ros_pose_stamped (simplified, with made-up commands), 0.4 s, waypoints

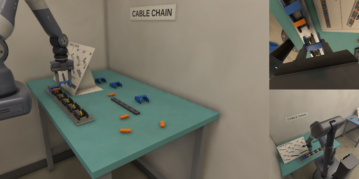R 365 135 94, 0 -1 -100, 100 -9 0, 51. Base. Camera 64 -901 414, 57 75 -33, 80 -60 1
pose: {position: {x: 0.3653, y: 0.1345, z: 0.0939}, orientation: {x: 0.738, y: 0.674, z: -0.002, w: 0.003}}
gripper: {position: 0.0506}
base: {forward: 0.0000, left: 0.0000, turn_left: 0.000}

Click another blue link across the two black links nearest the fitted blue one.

pose: {position: {x: 0.3439, y: 0.1672, z: 0.0722}, orientation: {x: 0.709, y: 0.705, z: 0.000, w: -0.001}}
gripper: {position: 0.0409}
base: {forward: -0.0002, left: 0.0001, turn_left: 0.000}
